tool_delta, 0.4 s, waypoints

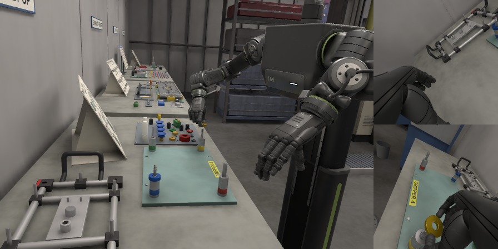R 84 315 1062, 20 98 -7, -29 -1 -96, 19, tips 14 16 91, 14 59 92, 5 37 59, -8 34 53, -18 34 47. L 198 223 491, 0 100 0, 94 0 34, 81, tips 13 10 103, 18 -89 104, 3 -90 105, -11 -90 102, -24 -88 86. Base. Camera 1283, 2 28 96, 100 -6 0

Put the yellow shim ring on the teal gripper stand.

R499502511499500501498t500500500i500498499m500500500r500500501l500500500 L499501500500500500500 B500500500
